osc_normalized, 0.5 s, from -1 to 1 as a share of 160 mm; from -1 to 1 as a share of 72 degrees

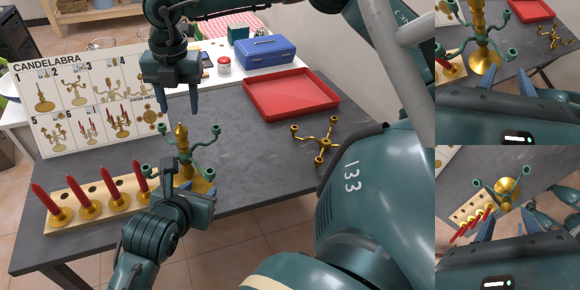R 490 26 283, 0 -1 -100, -76 -65 1, 56. L 366 87 163, 38 -72 -57, -88 -47 0, 45. Base. Camera 91 284 635, 52 -48 -71, -70 -72 -3

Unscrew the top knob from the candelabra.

[0.010, 0.038, -0.257, 0.004, 0.003, -0.002, 0.09, 0.092, -0.228, -0.008, 0.000, 0.000, 0.000, 0.18, 0.000, 0.000, 0.000]
